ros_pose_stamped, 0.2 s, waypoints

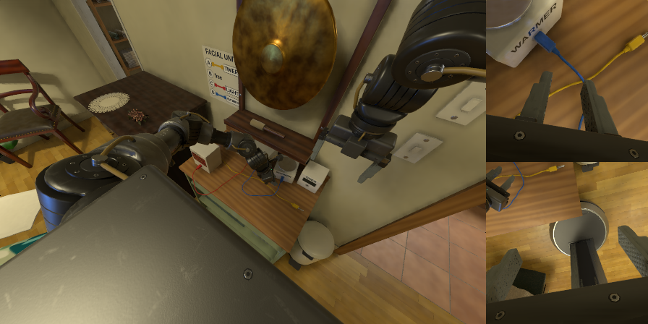R 457 9 467, 0 0 -100, 0 -100 0, 110. L 558 192 92, 34 -37 -86, -74 -67 0, 34. Base. Camera 110 47 797, 49 38 -78, 61 -79 0
right_pose: {position: {x: 0.4571, y: 0.0092, z: 0.4665}, orientation: {x: 1.000, y: 0.000, z: 0.000, w: 0.000}}
right_gripper: {position: 0.1100}
left_pose: {position: {x: 0.5583, y: 0.1916, z: 0.0918}, orientation: {x: 0.882, y: -0.394, z: 0.238, w: 0.104}}
left_gripper: {position: 0.0339}
base: {forward: 0.0000, left: 0.0000, turn_left: 0.000}

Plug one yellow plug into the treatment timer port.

right_pose: {position: {x: 0.4571, y: 0.0095, z: 0.4668}, orientation: {x: 1.000, y: 0.000, z: 0.000, w: 0.000}}
left_pose: {position: {x: 0.5520, y: 0.1463, z: 0.0894}, orientation: {x: 0.815, y: -0.518, z: 0.221, w: 0.138}}
base: {forward: 0.0003, left: 0.0000, turn_left: 0.000}
